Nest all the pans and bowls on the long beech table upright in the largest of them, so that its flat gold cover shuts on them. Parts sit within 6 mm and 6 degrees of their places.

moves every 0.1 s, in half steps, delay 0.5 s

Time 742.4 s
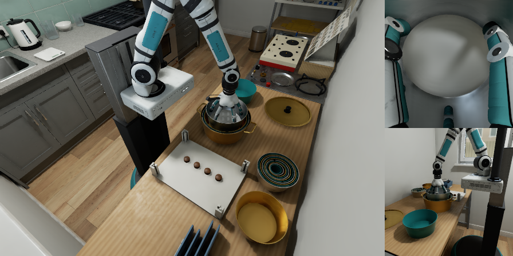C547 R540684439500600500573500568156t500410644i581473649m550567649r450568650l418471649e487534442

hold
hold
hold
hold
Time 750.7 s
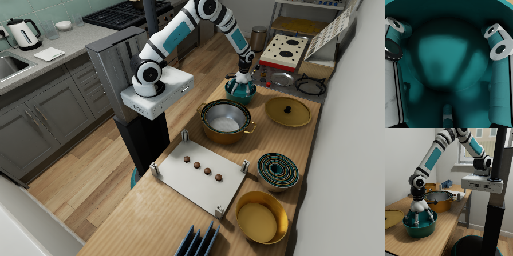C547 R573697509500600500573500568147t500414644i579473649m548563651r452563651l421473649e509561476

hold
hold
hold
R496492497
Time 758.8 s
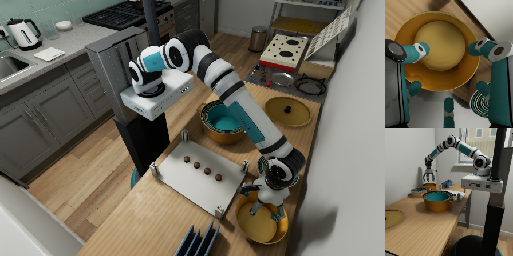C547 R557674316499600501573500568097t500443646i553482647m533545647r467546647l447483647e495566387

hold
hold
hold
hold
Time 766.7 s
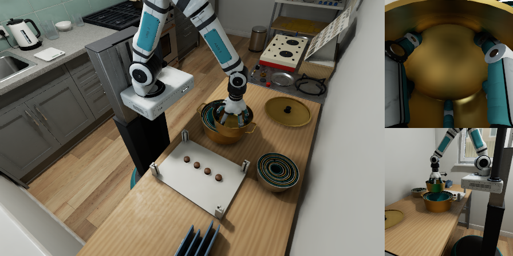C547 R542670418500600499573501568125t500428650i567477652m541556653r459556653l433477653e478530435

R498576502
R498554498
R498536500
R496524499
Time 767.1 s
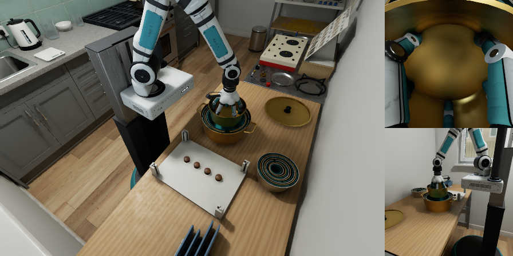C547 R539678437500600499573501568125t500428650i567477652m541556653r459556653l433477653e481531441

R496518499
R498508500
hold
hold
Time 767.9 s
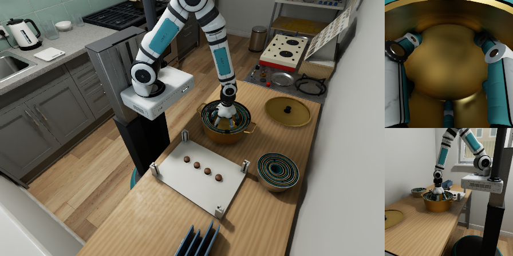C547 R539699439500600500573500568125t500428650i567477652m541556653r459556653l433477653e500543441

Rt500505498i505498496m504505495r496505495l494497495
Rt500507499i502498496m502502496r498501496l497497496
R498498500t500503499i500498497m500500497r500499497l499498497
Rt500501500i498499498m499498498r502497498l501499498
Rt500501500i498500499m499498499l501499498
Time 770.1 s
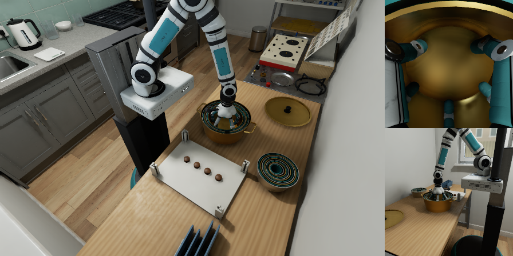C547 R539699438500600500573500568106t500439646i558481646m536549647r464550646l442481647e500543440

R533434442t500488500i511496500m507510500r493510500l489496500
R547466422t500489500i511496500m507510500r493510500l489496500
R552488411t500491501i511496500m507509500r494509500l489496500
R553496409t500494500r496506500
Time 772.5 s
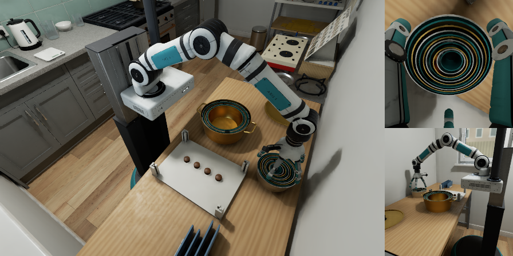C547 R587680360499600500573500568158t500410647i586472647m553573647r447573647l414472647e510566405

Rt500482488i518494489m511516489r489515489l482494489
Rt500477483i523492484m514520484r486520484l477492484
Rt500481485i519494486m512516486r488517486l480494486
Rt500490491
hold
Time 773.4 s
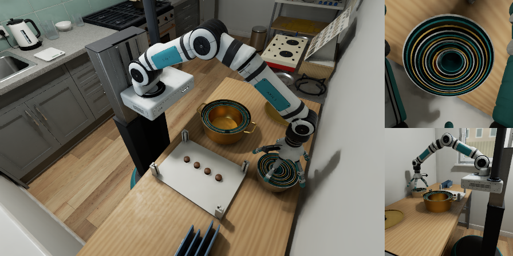C547 R587680360500600500573500568158t500385629i609464631m567593632r433593631l391464631e511567405

R498544500t500510508i489503507m494492506r507491507l510503506
R498534500500500498500t500511509i489504508m493491507r507490507l510503507
R498528500t500503502i498501502m498497503r501498502l503501503
R496522499t500512506i483506508m489485509r510486508l519506509
R496512499t500501501i497501502m499498502r501498502l503501502
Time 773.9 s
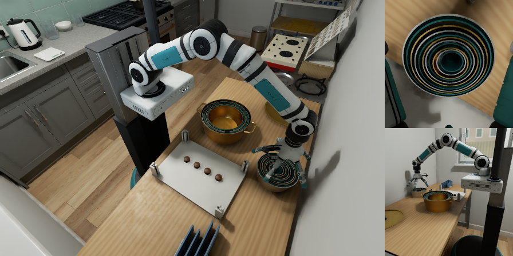C547 R587682360500600500573500568158t500384628i611464630m569595630r431595629l388464630e511567405

Rt500502502i498501502m498498502r502498502l502501502
Rt500497499i502499500m501501500r499501500l498499500
Rt500512505i481506508m488483508r512483508l519506508
Rt500501501i498501501m499499501r500499501l502501501
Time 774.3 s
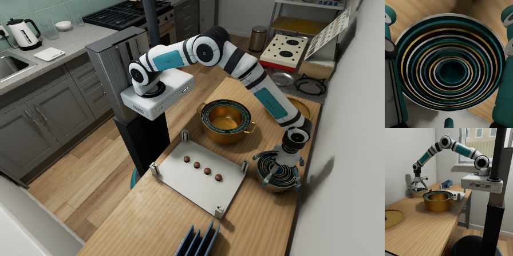C547 R588690360500600500573500568158t500395637i600468638m562585637r438585637l399467637e513572404

Rt500502502i498501501m500500501r500499501l501501501
Rt500501503i503499499m503505498r497505498l496499499
Rt500508505i502499499l498499499
Rt500511505
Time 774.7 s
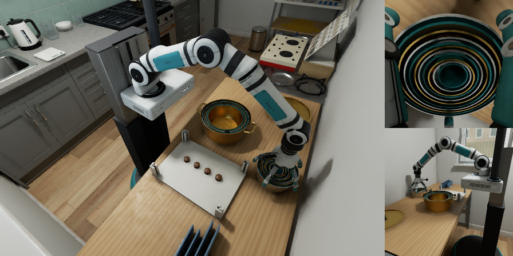C547 R587692360500600500573500568158t500398639i596469640m559581640r441582640l404469640e513573403

Rt500510502
Rt500508502i487504505m491488506r509487506l514505506
R500498502t500519505i469510509m480472510r520472510l533511510
Rt500532506i450517508m468456509r532456509l551517508
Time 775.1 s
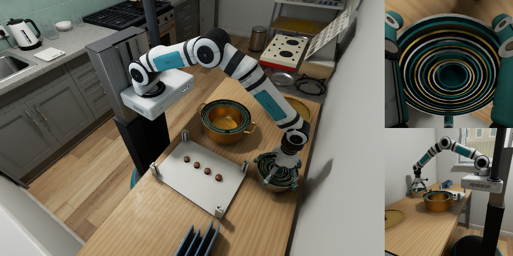C547 R587692360500600500573500568158t500402642i591470643m558579642r442579642l408470642e513573403

Rt500537506i448518506m466454507r534455507l553518506
Ri449518505
Rt500537505
Rt500537505i449517505l551517505
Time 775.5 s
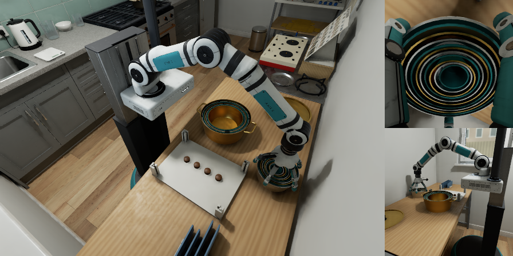C547 R587692360500600500573500568158t500410645i591470643m558579642r442580642l409470643e513573403

Rt500536505r533456506
hold
R498498502
R498488502
R498476502
R500456502
R498444500
R496442497
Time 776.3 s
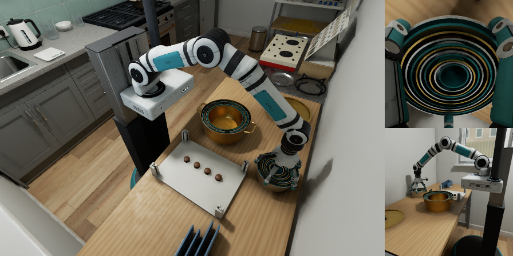C547 R587692360501600500573500568158t500410646i587471644m556577643r444576643l413471644e513573403

R496456497t500537505i448516505m468454506l551516505
R498472498
hold
hold
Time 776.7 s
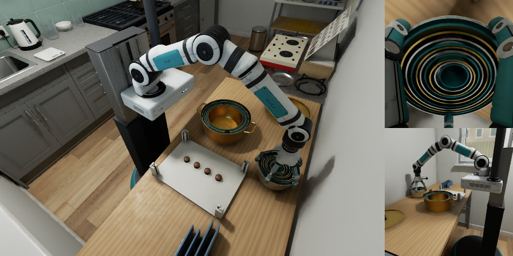C547 R588687360500600500573500568158t500410646i587471644m556577643r444576643l413471645e513571404

R498468500
R498442502t500538505i448515505r532456506l550515505
R495414505
R485404516
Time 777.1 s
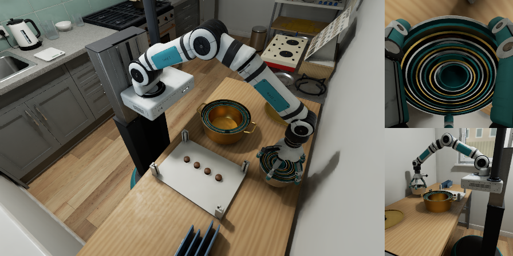C547 R587681360500600500573500568158t500410646i587471644m556577643r444577643l413471645e511567405

R471414540
R455438568
R444466586
R441484592502500498500
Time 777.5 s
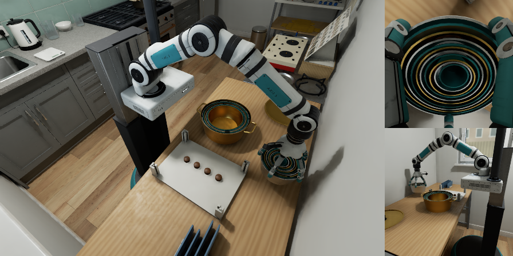C547 R587674360500600500573500568158t500410646i587471644m556576643r444577643l413471645e509564406

R439494594
R439492592
R439492594
R439492594m468455507r531457507l550514506
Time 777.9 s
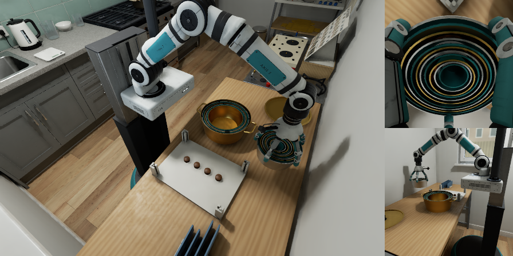C547 R581659371501600500573500568158t500410646i587471644m556576643r444576643l413471645e501551413

R439492594502500498500
R441492592
R441494592
R441494594
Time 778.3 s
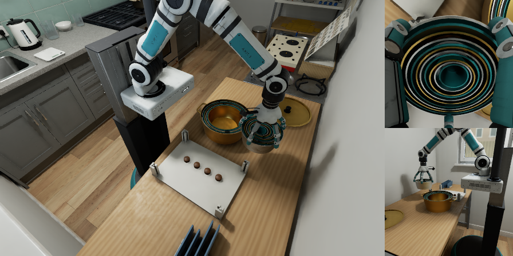C547 R568659391502600500573499568158t500410646i587471644m556576643r444576643l413471645e491539423

R439492594t500539506i448515505m469455507
R439498590502498498500
R447522579
R458550564
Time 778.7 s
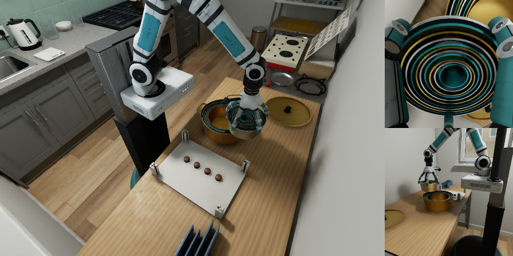C547 R555659411503600500573498568158t500410646i587471644m556576643r444576643l413470645e479531433

R476568537
R490570511
R498556498500500498500
R498536498i447515505r530457507l549514506
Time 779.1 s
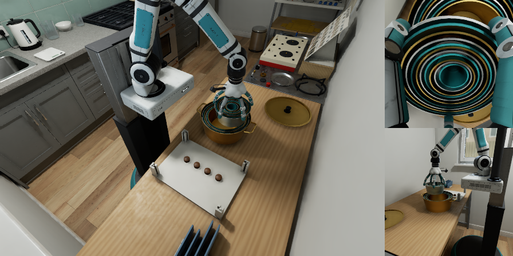C547 R543660431504600500573497568158t500410646i587471644m557576643r444576643l413470645e468527440

R498520500t501540506
R496514501
R496506501
hold
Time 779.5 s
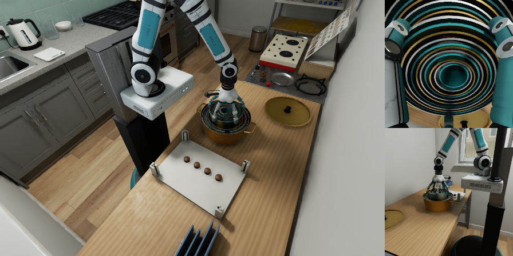C547 R539675438503600501573497569158t500410646i587470644m557576643r444576643l413470645e475529441

hold
hold
R496498499t500520505i473507507m485478508r515479507l524506506
Rt500501500i500500501m500500501r500500501l500500501
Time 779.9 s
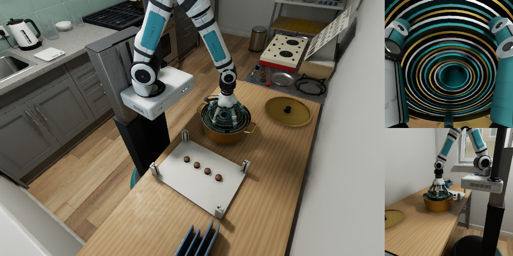C547 R539681438504600501573497569158t500410646i587471644m557576643r444576643l413470645e482532441

Rt500499500i501500500m500501500r500501500l499500500
R498494500r500500499
Rt500495498i503499499m502503497r498503497l497499498
Rt500493497i506499497m504506495r495507495l494499497
Rt500492496i507499496m505508494r494508494l493499496
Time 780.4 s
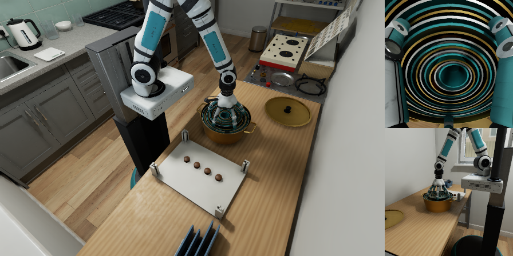C547 R539682438504600501573497568158t500410646i587470644m557577643r444577643l413470644e483532441

Rt500495497i505499497m504506496r496506496
Rm501502498r499502498
Ri501500500m499500500l499500500
Rm499498501r501499501
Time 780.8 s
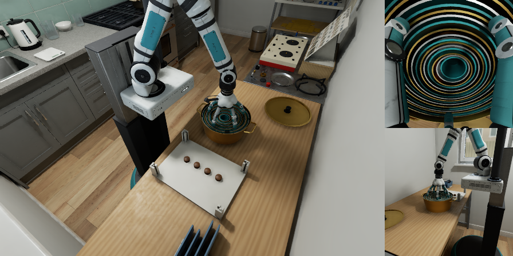C547 R539681438504600501573497569158t500407645i589470644m557578643r443578642l412470644e482532441

Rm499498502r501498502
Rm499498502
Rm498498502r502497502
Rm498498502r502498502
R498490500500500502500t500503502i495502503m498497502r502498502l505502503
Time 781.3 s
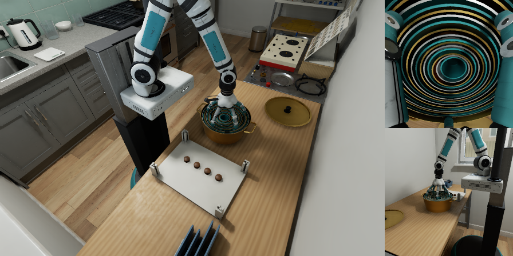C547 R539681438504600501573496569158t500401641i595469641m560583638r439584638l405469641e482532441

R498474502499500506500t500507504i492503505m497495504r503496504l508503505
R498468502499500506500t500510505i489504505m495493505r505493505l511504505
R498476502t500510504i488504503m494491505r506491505l512504503
R496486501t500508502i488504501m493491503r507490503l512504501
R498490502t500505500i490503500m493491501r506491502l510503500
R497492504t500503500i491503500m494492501r506492501l509503500
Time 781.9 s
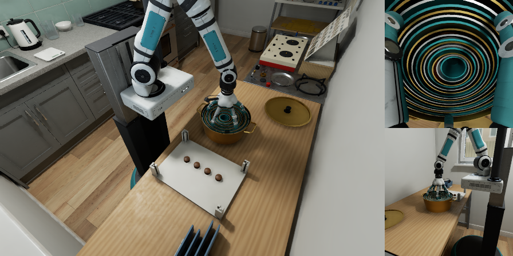C547 R539680438503600501573498568158t500403642i593470643m558580641r442580641l407470643e482532441

R497492504t500503500i491503500m494492500r505493500l509503500
R495492503t500506500i490503500m494492500r506492500l510503500
R495492503t500508500i490503500m494491500r506491500l510503500
R495492503t500510500i489503500m494491500r507491500l511503500
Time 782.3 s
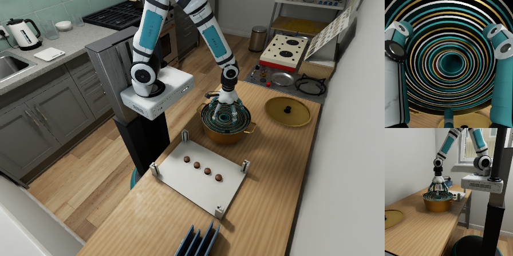C547 R538676439501600500573499568156t500414647i578475647m551570647r449570646l422475647e479530442

R497492504t500510500i489503500m493491500r507491500l511504500
R498492502t500509500i489504500m493491500r507491500l511504500
Rt500509500i489504500m493491500r507491500l511504500
R498498500t500509500i489504500m493491500r507490500l511504500
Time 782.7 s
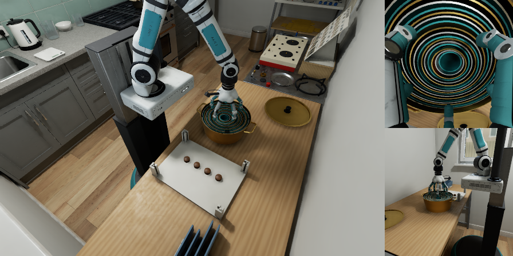C547 R538674440501600500573499568136t500420647i567479647m543560647r456561647l433478647e477530442

Rt500510500i489504500m493491500r507490500l511504500
Rt500510500i488504500m493490500r507490500l512504500
Rt500509500i488504500m493490500r507490500l512503500
Rt500509500i488503500m493490500r507490500l512503500
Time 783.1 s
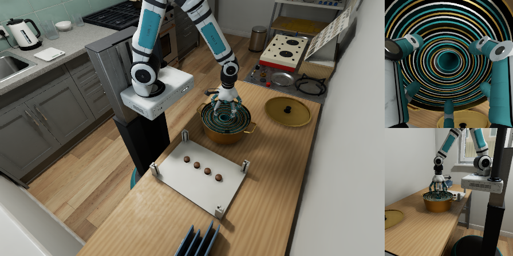C547 R538673440501600500573499568111t500432647i554482647m536549647r464550647l446483647e476529442

Rt500510500i489503500m493490500r507490500l511503500
Rt500511500i489503500m493490500r507491500l511504500
Rt500511500i489504500m493490500r507491500l511504500
Rt500511500i488504500m493490500r507490500l512504500
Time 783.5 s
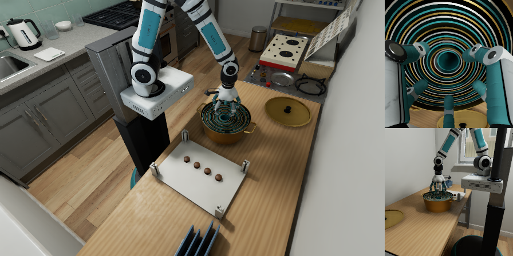C547 R538673440501600500573499568085t500444647i541487647m528538647r472539647l459487647e476529442

Rt500511500i488504500m493490500r507490500l512504500
Rt500511499i494502499m493490499r507490499l506502499
Rt500512499i494502499m496495499r504495499l506502499
Rt500512499m496495499r504495499
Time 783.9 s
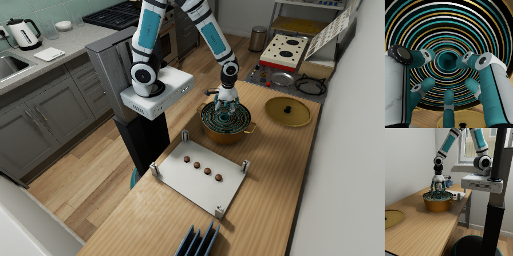C547 R538673440501600500573499568058t500456647i528491647m520527647r480527647l472491647e476529442

Rt500512500r503496500
Rt500505500m499498499r501499499
Rt500506496i488504493m492489493r508489493l512504493
Rt500501500i499500500m500499500r501499500l501500500
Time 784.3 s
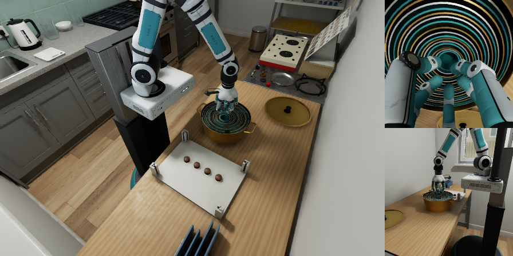C547 R538673440501600500573499568031t500470647i517494647m512516647r488516647l483495647e476529442

Rt500502501m501502501r499501501
Rt500507497i491504494m495493494r505493494l509504494
Rt500518489i477508483m485480483r514480483l523508483
R498506500t500500501i503499502m501502502r499501502l496499502
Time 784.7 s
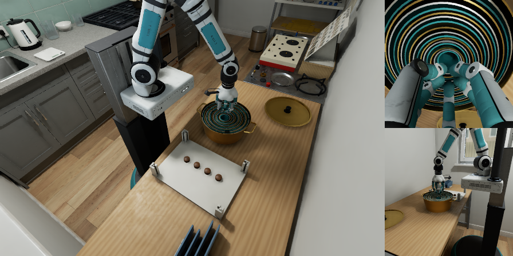C547 R538673440501600500573499568017t500482646i514495646m509512646r491513646l486495646e476529442

R498522500t500502500i497502499m498497499r502497499l503502499
R498536500500500502500t500510494i488505491m492489491r508489491l512505491
R498544500t500500501i505499502m502502502r498502502l495499502
R498540498
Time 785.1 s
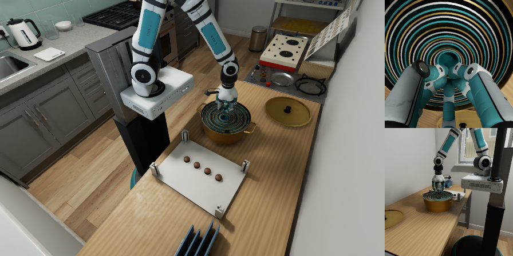C547 R538673440501600500573499568007t500487644i508497644m506509643r494509643l492497644e476529442

R496530497
R496522499
R496518499
R491512491
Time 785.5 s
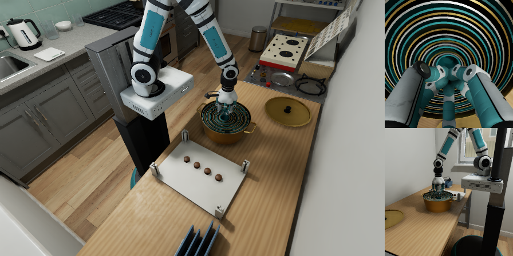C547 R538679440500600500573500568006t500488644i507497643m506508644r494508644l493497643e480531442

R482504475
R475502466
R475502468t500498501r500501500
R486502484m500501500
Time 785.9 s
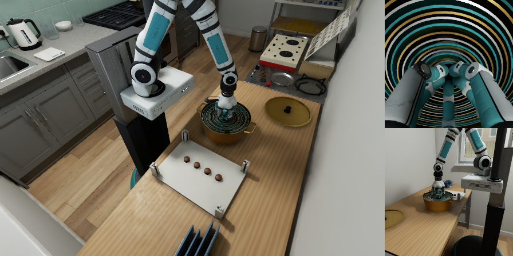C547 R538686440500600500573500568012t500486647i514495647m508511647r491511647l486495646e487534442

R507502507t500497501r499502500l498499502
R524500526m501501500
R535500536i502500501m501502501r499502501l497499502
R534502532t500498501i503500501r499503502
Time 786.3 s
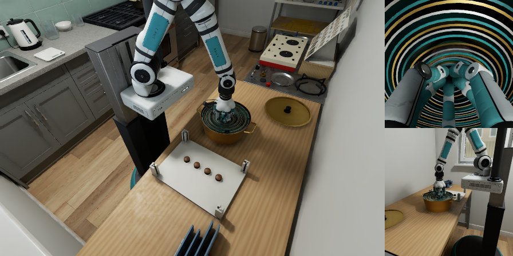C547 R535686435500600500573500568011t500487646i513496646m508511647r492511646l487496646e487534440

R523502524l497499501
R505500507m502503502l496500501
R484500485i504500502r498504502
R470502473m502504502
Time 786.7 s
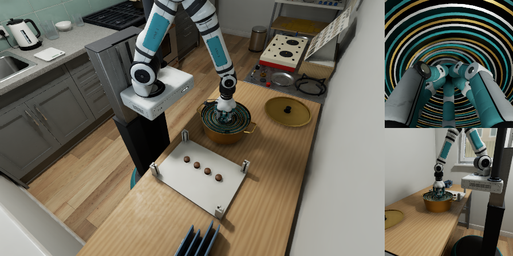C547 R538686438500600500573500568011t500485646i512495646m508510646r492511645l488495646e488535440

R468502471l496499502
R480502483
R498502500i504499502l496498502
R507502507r497503502
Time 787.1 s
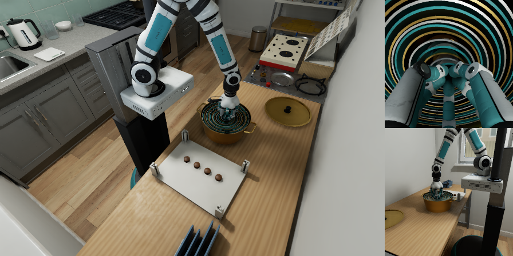C547 R542686441500600500573500569011t500485646i513496646m508511646r493511646l487496646e490536442

R509502509i504499502m502503501
R505502507
hold
R500494500m503503502l496498502
